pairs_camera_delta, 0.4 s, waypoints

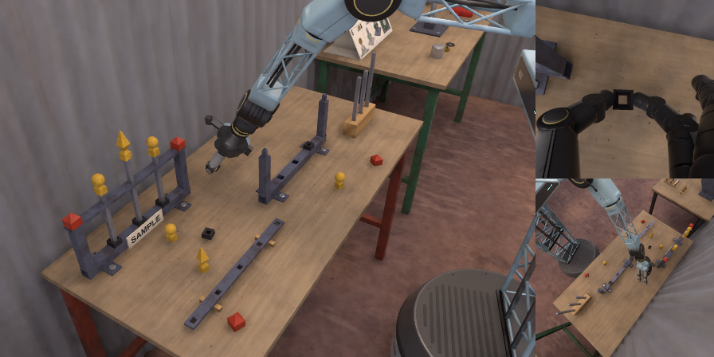R -164 -47 1525, -47 52 72, 41 -59 69, 22, tips 0 -26 176, 30 95 176, 0 19 178, -30 97 176. Base. Camera 964, 0 -79 -61

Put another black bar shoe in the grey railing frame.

position x=+74 y=-27 z=+0 rotation rx=+0.4 ry=-20.7 rz=-15.7 grip=-15 thumb thumb_x=+0 thumb_y=+12 thumb_z=-4 index index_x=+0 index_y=+0 index_z=+0 middle middle_x=+0 middle_y=-18 middle_z=-7 ring ring_x=+0 ring_y=+0 ring_z=+0
